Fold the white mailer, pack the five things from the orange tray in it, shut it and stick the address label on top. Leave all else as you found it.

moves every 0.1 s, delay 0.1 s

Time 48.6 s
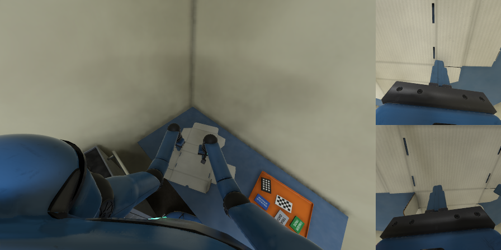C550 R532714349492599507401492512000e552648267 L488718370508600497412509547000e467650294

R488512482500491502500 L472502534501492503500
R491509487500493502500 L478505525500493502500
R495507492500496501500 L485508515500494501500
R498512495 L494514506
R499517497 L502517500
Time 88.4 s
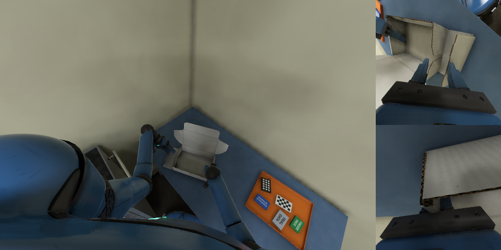C550 R547723334515588545406500533013e559659231 L479706354557580481424560527056e455654287

L527497493501500503500
L526498492502500506500
L519503495503500510500
L511510498504500512503
L505515501506499511500
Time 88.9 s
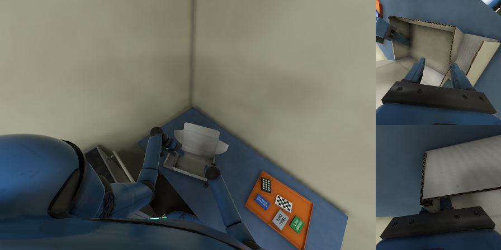C550 R547723333515588545406499533013e559659231 L492707350550585483420553528065e459656281

L503518502507498510493
L501517502510497509500
L499515503512497508483
L498513504514497508500
L497510504515497509481
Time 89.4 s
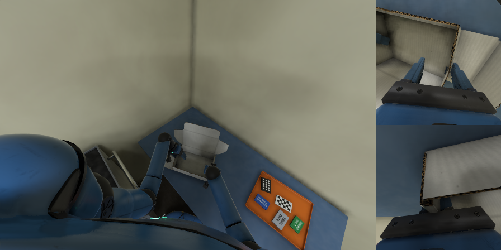C550 R547723333515588545406499533013e559659231 L493715350533594499410532531059e461658272

L496509504515498510500
L496509504515498510494
L497510504516498508500
L497510504516499506467
L496507505516499502500
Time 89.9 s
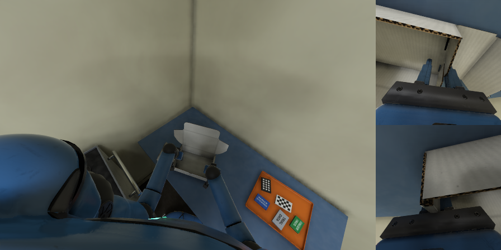C550 R547723333515588545406499533013e559659231 L491721352516594529406506533034e459659259

L496503505514500498500
L496501503508500497500
L498502502
L500502501
L500501501501500500500
